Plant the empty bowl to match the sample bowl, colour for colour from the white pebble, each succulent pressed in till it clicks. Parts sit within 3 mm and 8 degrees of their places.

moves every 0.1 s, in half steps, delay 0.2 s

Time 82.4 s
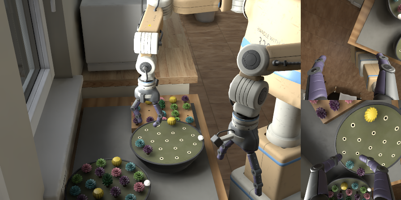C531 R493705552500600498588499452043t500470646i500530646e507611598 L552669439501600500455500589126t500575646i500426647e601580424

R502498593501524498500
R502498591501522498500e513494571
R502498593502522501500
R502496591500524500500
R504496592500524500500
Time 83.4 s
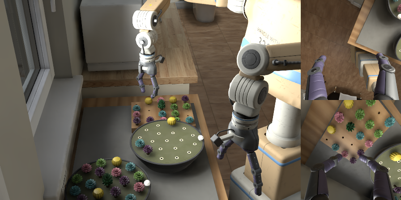C531 R493705605499600498560498420043t500470646i500530646e521610642 L552669440501600500455500589126t500575646i500426647e601581424

R502514585500516500500
R503530575502514501500
R504548547502512501500
R503558518502508501500
R501556503
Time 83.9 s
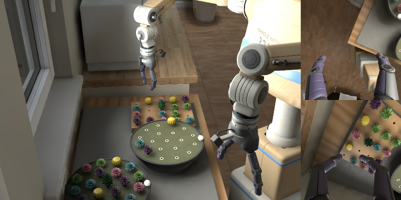C531 R494712625499600498548498412043t500470646i500530646e530612652 L552669440501600500455500589126t500575646i500426647e601581424

R503548499
R504532499499500502500
R504520501e489504488
R504508499
R503500499
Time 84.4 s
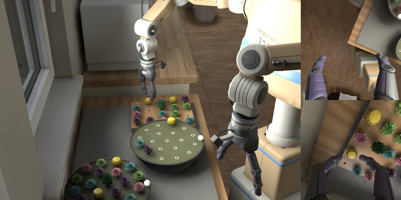C531 R494724626499600498546499411043t500470646i500530646e526616648 L552669440501600500455500589126t500575646i500426647e601581424

hold
R503496499
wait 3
R503496499
R503496497
hold
R503496497
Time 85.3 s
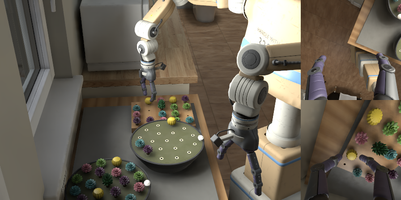C531 R494725625499600498546499411043t500470646i500530646e526616647 L552669440501600500455500589126t500575646i500426647e601581424

hold
hold
R503502499
R503506499
R503510499
